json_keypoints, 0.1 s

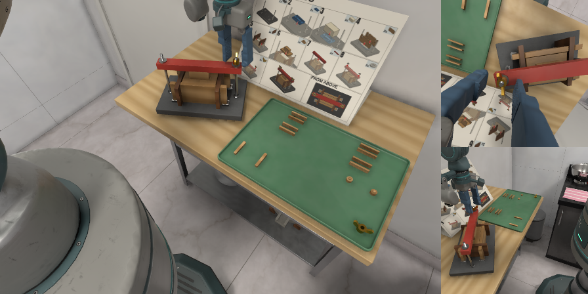R 639 -14 966, 0 0 -100, 16 99 0, 50. Camera 47 -293 1412, 53 29 -80, 43 -90 -5
{"arm": {"points": [639.0, -14.4, 1086.1, 633.6, -48.7, 966.0, 644.9, 20.1, 966.1]}}

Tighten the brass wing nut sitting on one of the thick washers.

{"arm": {"points": [627.9, -15.5, 1085.7, 637.8, -48.8, 965.7, 618.3, 18.1, 965.8]}}
